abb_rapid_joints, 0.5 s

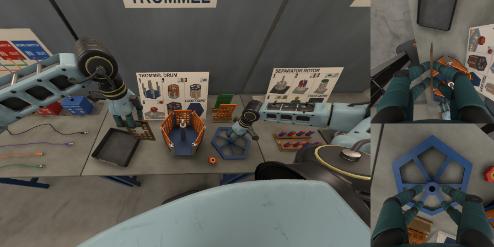R joints 59 87 -95 115 71 -58 -69, 334 -391 82, 0 0 -100, -21 98 0, 36, tips 19 -26 131, 19 26 131, -19 26 131, -19 -26 131. L joints 92 31 -81 108 -85 98 53, 414 64 334, 0 0 -100, 91 -41 0, 0, tips 19 6 131, 19 -8 131, -19 -8 130, -19 6 130. Torso joints 825. Base. Camera 120 -25 693, 52 -18 -83, -33 -94 0
T_ROB_R: MoveAbsJ [59.1,87.3,-95.4,115.4,71.1,-58.2,-68.6], vmax, fine, tool0;
T_ROB_R: g_MoveTo 35.6;
T_ROB_R: Set_thumb [18.6,-25.7,131.0];
T_ROB_R: Set_index [18.6,26.1,130.8];
T_ROB_R: Set_middle [-18.6,26.1,131.0];
T_ROB_R: Set_ring [-18.6,-25.8,130.9];
T_ROB_L: MoveAbsJ [92.2,30.9,-81.4,108.1,-85.1,98.4,53.4], vmax, fine, tool0;
T_ROB_L: g_MoveTo 0.0;
T_ROB_L: Set_thumb [18.6,5.7,130.7];
T_ROB_L: Set_index [18.6,-8.5,130.6];
T_ROB_L: Set_middle [-18.6,-8.1,130.4];
T_ROB_L: Set_ring [-18.6,6.1,130.1];
Set_torso [825.3];
Set_base [0.0,0.0,0.0];

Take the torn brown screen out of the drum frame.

T_ROB_R: g_MoveTo 35.5;
T_ROB_R: Set_thumb [19.0,-25.9,131.0];
T_ROB_R: Set_index [18.6,25.9,130.8];
T_ROB_R: Set_middle [-18.6,25.9,131.1];
T_ROB_R: Set_ring [-18.6,-25.9,130.9];
T_ROB_L: MoveAbsJ [88.7,39.8,-83.5,105.5,-89.9,95.7,37.7], vmax, fine, tool0;
T_ROB_L: Set_thumb [18.6,-9.1,122.9];
T_ROB_L: Set_index [18.6,15.4,116.6];
T_ROB_L: Set_middle [-18.6,14.4,117.8];
T_ROB_L: Set_ring [-18.6,-14.6,118.3];
Set_base [0.1,0.0,0.0];
